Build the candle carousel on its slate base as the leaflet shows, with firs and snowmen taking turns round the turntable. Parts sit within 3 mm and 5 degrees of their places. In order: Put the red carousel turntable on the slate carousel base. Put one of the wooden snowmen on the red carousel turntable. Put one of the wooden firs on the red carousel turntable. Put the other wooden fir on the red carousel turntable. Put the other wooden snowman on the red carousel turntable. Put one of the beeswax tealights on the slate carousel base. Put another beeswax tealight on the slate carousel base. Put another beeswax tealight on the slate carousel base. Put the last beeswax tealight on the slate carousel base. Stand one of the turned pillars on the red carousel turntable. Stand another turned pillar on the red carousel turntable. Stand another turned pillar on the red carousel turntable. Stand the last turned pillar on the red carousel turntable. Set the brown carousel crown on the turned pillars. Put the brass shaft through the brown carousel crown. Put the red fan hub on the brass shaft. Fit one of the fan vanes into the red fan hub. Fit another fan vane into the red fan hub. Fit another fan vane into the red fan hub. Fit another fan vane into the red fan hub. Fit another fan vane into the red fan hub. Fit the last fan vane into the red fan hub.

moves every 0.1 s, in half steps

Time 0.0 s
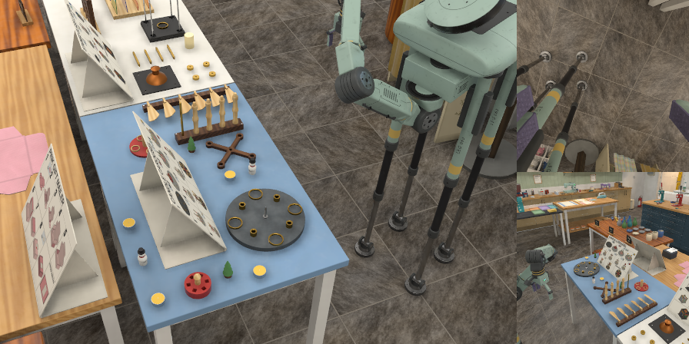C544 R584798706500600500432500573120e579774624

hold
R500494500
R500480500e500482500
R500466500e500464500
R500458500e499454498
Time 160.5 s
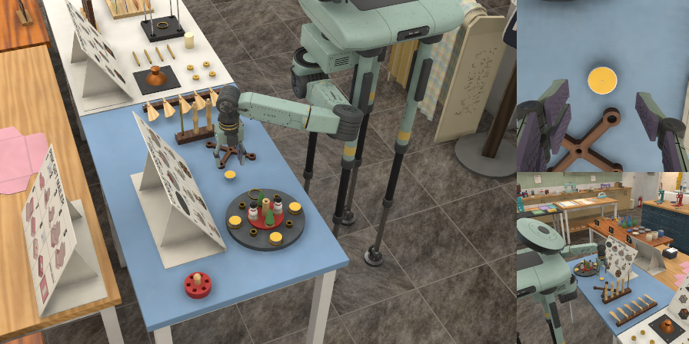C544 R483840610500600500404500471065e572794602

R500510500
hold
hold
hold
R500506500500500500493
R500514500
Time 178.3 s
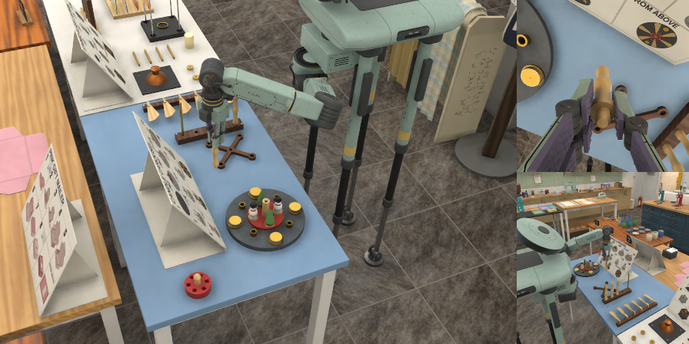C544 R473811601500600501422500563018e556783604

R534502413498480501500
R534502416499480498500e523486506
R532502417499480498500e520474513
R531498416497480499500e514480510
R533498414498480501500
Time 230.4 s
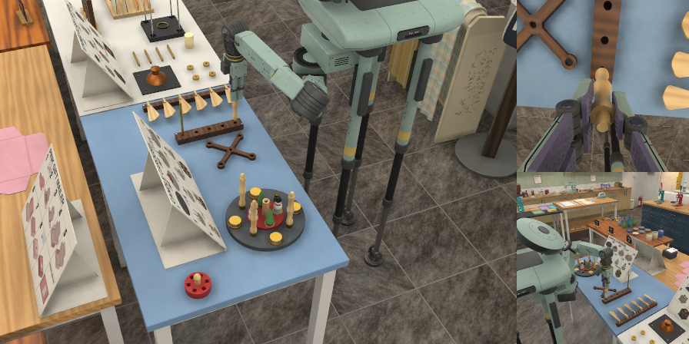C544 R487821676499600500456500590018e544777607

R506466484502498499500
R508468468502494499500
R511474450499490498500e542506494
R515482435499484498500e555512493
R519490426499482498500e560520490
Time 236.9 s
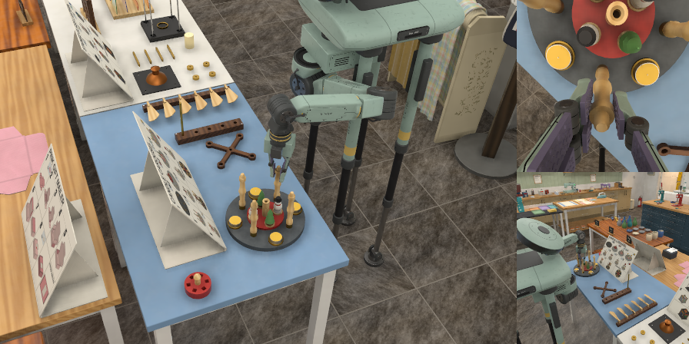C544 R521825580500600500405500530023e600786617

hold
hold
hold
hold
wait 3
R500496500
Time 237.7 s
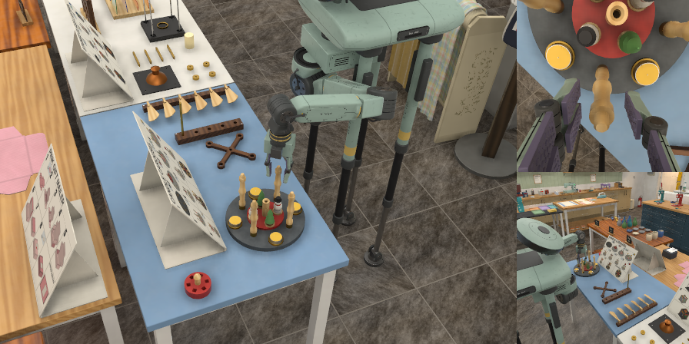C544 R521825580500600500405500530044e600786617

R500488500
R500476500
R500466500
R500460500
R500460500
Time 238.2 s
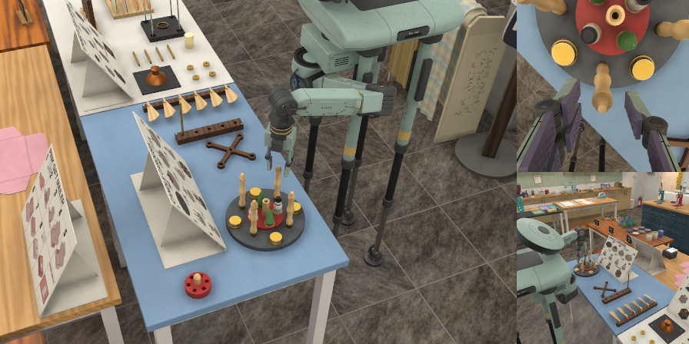C544 R521817580500600500405500530044e599783617

R500460500
R500460500e491494497
R501466502e491500494
R500476500e490506492
R500486500e493506493
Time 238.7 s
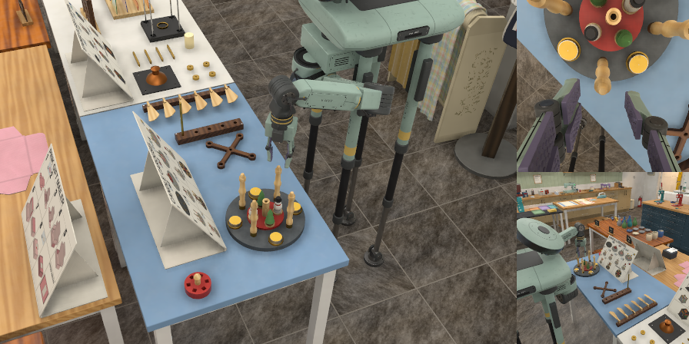C544 R521809580500600500405500530044e596781617

R500492500
hold
hold
hold
R492500517500500500504
R483496537
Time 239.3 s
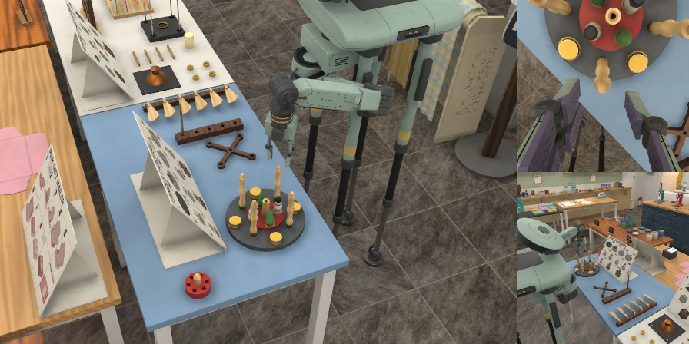C544 R520808581500600501404500530045e596781616

R476494558500502500500
R472494571500504500497
R468498580e496500498
R468500583500502500500
R466508579500502500500
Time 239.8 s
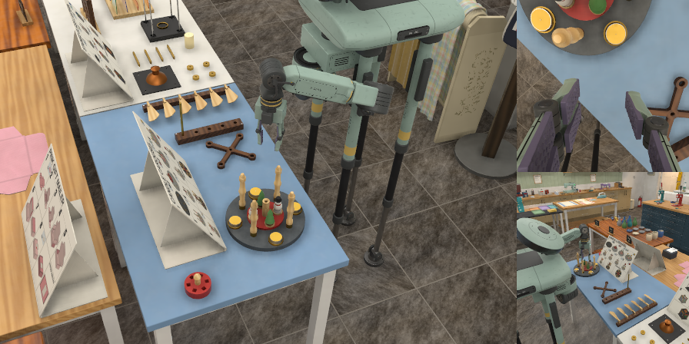C544 R513807599500600499405501532045e595780616

R465512578501504502500e484504489
R465520575e480510484
R465528575e480504487
R464532573502502499500e476494492
R463534576500504500500e470490491
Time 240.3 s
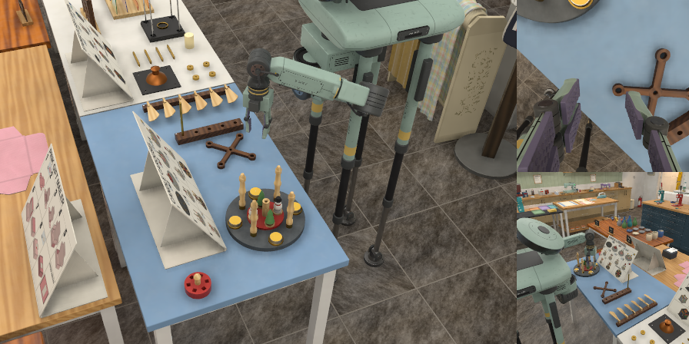C544 R504813619500600499406500534045e590779614

R464532573e466498484
R462532574503504501500e456506476
R464534573503504501500e448514474
R464534573e446506480
R466538569501502502500e451496487
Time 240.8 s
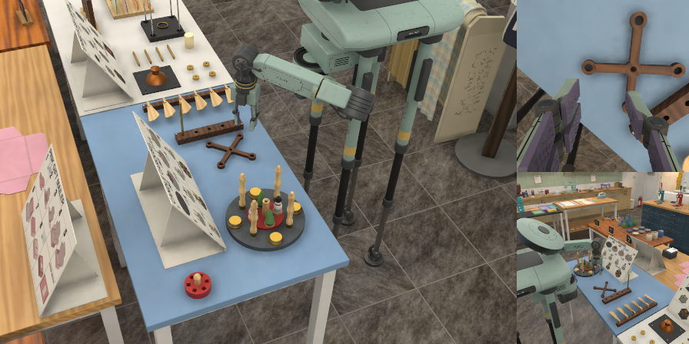C544 R495822638500600499407501536045e578780609

R470540557501502502500
R472548549e452508485
R477550539500502500500e449534476
R482548528e457538478
R486546523501502502500e471526485
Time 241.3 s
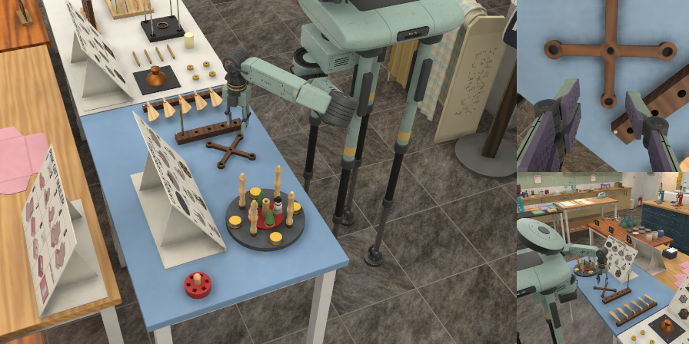C544 R489832650500600499407501538045e565783605

R493540514
R497534509
R499526503
R500518500
R500508500
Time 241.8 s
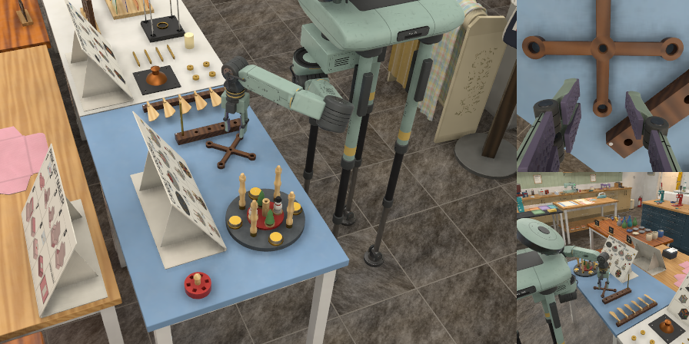C544 R487842652500600499408500538045e563786603

hold
hold
hold
R499508498500500500491
R499518498
R500524500502502499500
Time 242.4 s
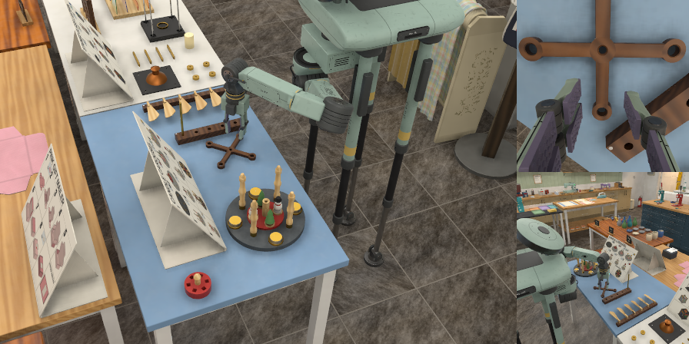C544 R487844652500600499408500538039e563787603

R501526502
R501530502
R500532500
R500528500
R500524500
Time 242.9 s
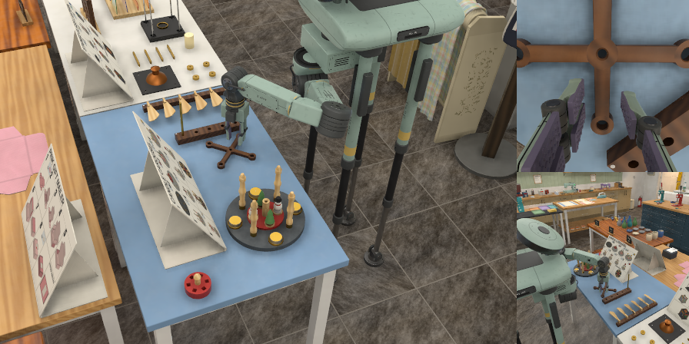C544 R487851652500600500408500539036e562791602

R502522499
R502520499
R500516500
R498512501
hold
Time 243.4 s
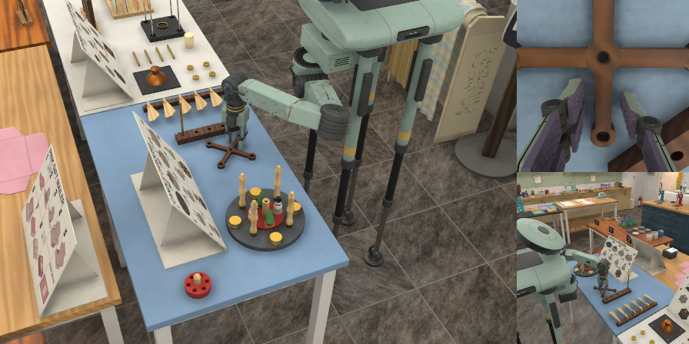C544 R487856652500600500408500539036e562792601

hold
R500506500500500500490
R500506500500500500490
R500506500500500500490
R498506501500500500490
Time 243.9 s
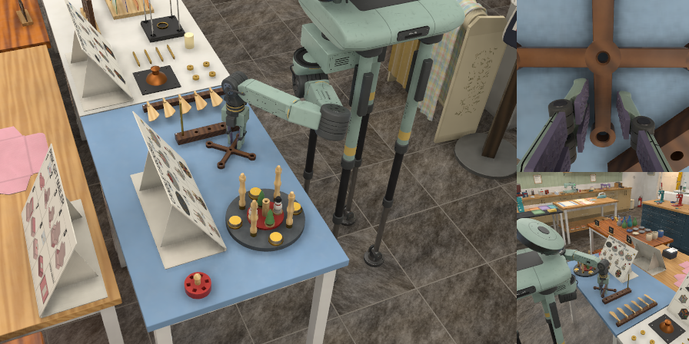C544 R487856652500600500408500539027e562792601

R500506500500500500490
R500506500500500500490
R500506500500500500490
R500504500500500500492
R500504500500500500492
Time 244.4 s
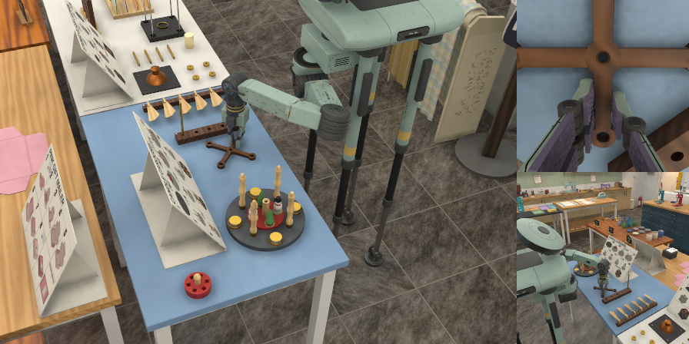C544 R487856652500600500408500539016e562792601

R500504500500500500492
hold
hold
R500492500
R499476498
R500458496
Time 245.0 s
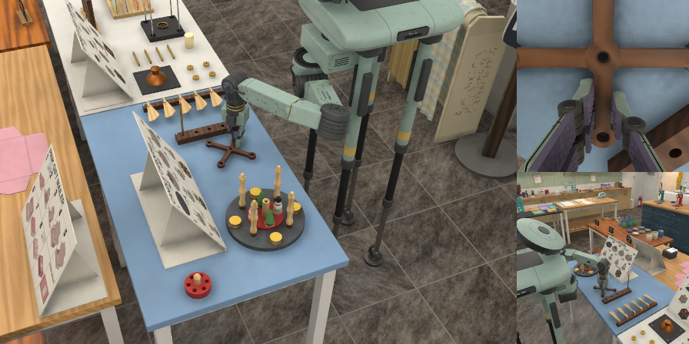C544 R487854652500600500408500539015e562792602

R503446493
R507438486
R508432476500502500500
R511428469e526478511
R512424464499502498500e528478513
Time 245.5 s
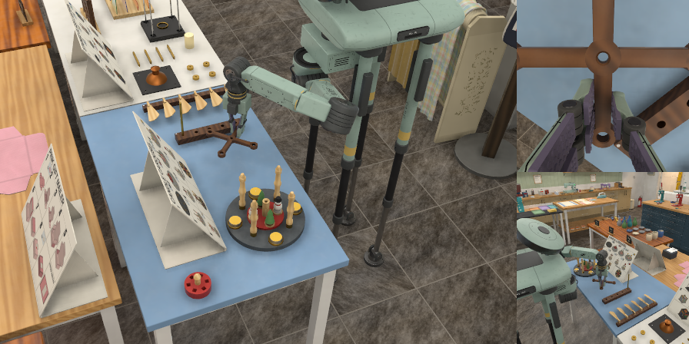C544 R489837647499600500408499540015e568787604

R516422459499502498500e528480513
R518422455e526486511
R518424450500504500500e525488510
R517434446e523492509
R520444439499504498500e523496506
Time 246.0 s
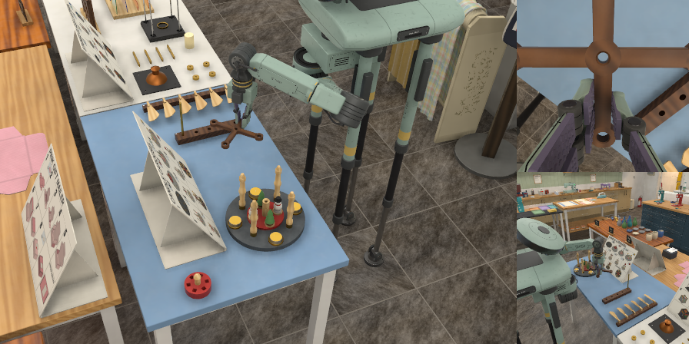C544 R493818635499600500409499542015e575784607

R524454434e532484517
R525466429499502498500e540478522
R526474422500502500500e534490516
R527480416500504500500e534490516
R530484414e533486522
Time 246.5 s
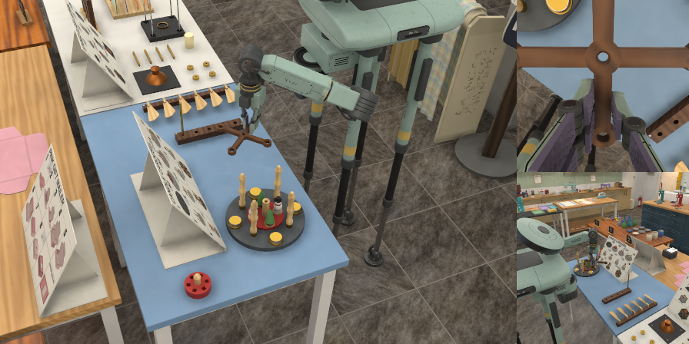C544 R500809616500600501411500545015e584781610

R531490418497502499500e526494514
R528494422e517510504
R527498420e514506503
R528498422e515494509
R529498424498502501500e515486512
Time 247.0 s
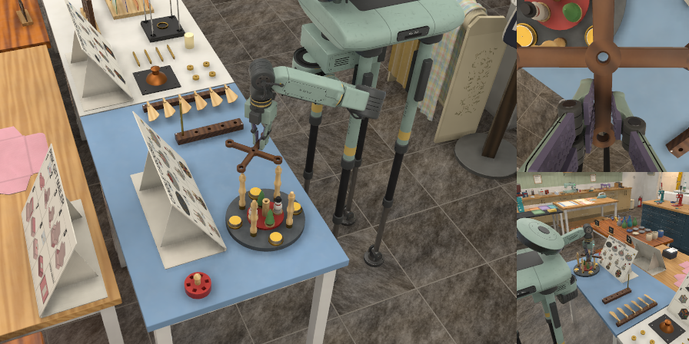C544 R507807595500600501411500546015e589781613

R530502426e512496507
R528504425e503506501
R526506426
R521508436499502498500
R518510450
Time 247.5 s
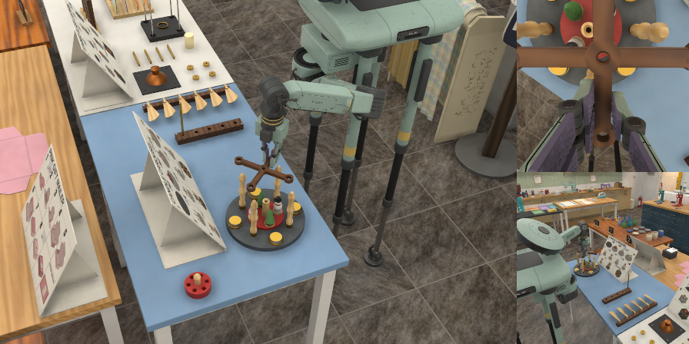C544 R514808578500600501411499546015e589782613

R512512466
R506514480
R502512489
R501510494
hold
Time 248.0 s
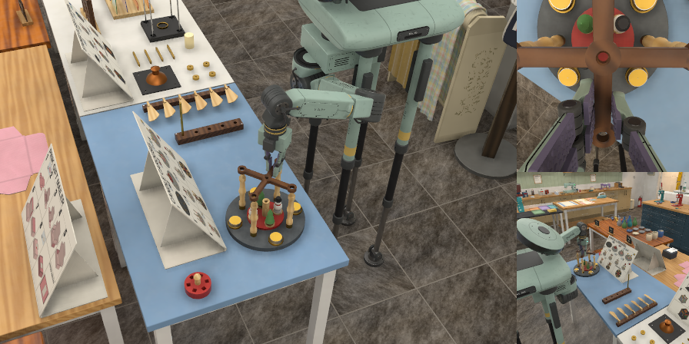C544 R516811571501600500412500547015e589784612

R500502500
hold
hold
R498502501
R498504501498500501500
R498506501
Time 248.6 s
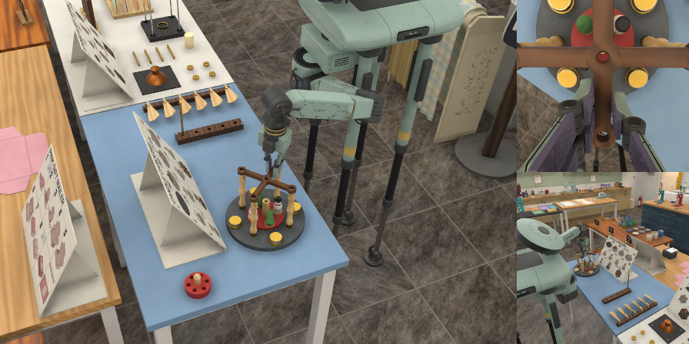C544 R516812571500600500412500547015e589784612

R501506502
R501506502
R502508499
R502508499
R502510499
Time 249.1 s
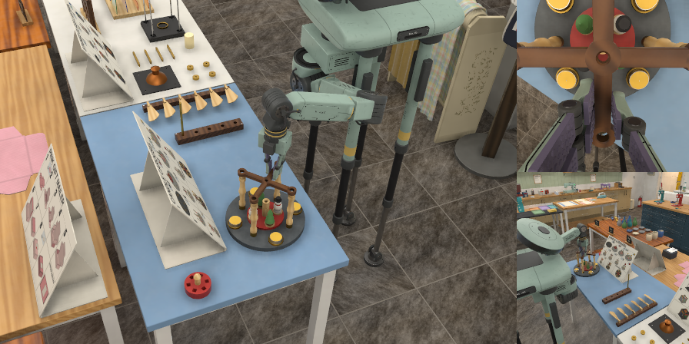C544 R516814571500600500412500547015e590785612

R500510500
R500510500
R500508500
R500508500
R500508500
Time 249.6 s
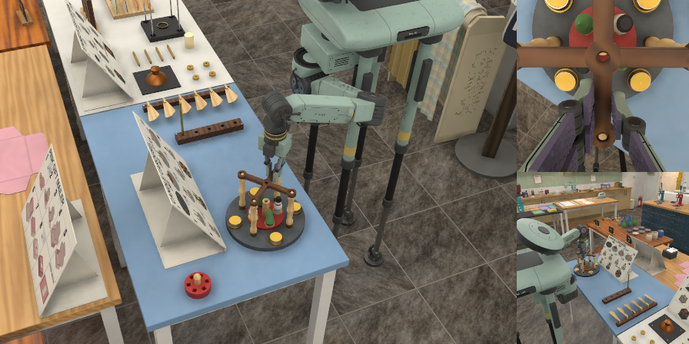C544 R516817571500600500412500547015e591787611

R500508500
R500508500
R500506500
R500508500
hold
R500500500
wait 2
